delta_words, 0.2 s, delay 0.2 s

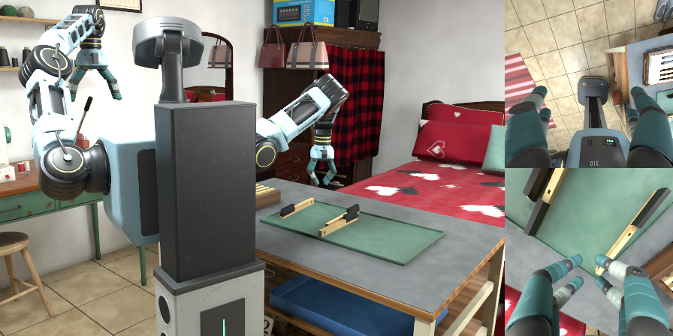R 251 408 1555, 0 100 1, -100 0 5, 15, tips 19 -16 131, 19 16 131, -19 16 131, -19 -16 131. L -463 91 1314, 0 100 0, 83 0 56, 112, tips 19 66 131, 19 -66 131, -19 -66 131, -19 66 131. Base. Camera 520, 0 23 97, 100 0 0

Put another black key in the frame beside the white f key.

R right 55 down 16 near 31 cw 20 open 1t500501500i500500500m500500500r500500500 L right 0 B500500500
